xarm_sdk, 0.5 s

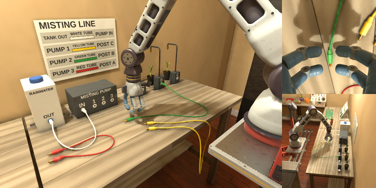R 756 240 46, 1 3 -100, -99 16 0, 21, tips 18 -19 131, 18 18 130, -18 18 130, -18 -19 131. Base. Camera 205 622 443, 72 -56 -42, -62 -78 -2
arm.set_servo_cartesian([756.5, 240.3, 45.7, -179.9, 1.7, -99.4])
arm.set_gripper_position(141)
arm.move_thumb(18.5, -18.6, 130.6)
arm.move_index(18.4, 18.4, 130.3)
arm.move_middle(-18.4, 18.4, 130.4)
arm.move_ring(-18.4, -18.7, 130.5)
base.move(0.0, 0.0, 0.0)

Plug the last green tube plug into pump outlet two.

arm.set_servo_cartesian([756.1, 241.0, 36.4, -180.0, 2.1, -99.0])
arm.move_thumb(18.5, -18.5, 130.6)
arm.move_index(18.4, 18.3, 130.4)
arm.move_middle(-18.4, 18.3, 130.4)
arm.move_ring(-18.4, -18.6, 130.6)
